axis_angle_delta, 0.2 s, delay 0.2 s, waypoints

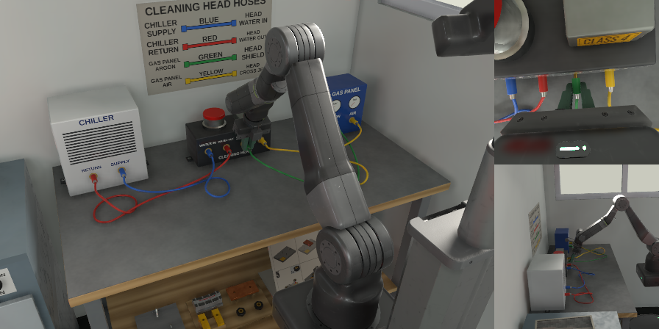R 693 -51 62, 36 0 -93, -1 -100 0, 15. Base. Camera -444 474 802, 76 -35 -54, -42 -91 0

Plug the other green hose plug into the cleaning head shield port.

position: 1.5 0.0 -0.1; rotation: 0.05 -0.87 -0.49 0.2; gripper: 0.0
base: 0.0 0.0 0.0
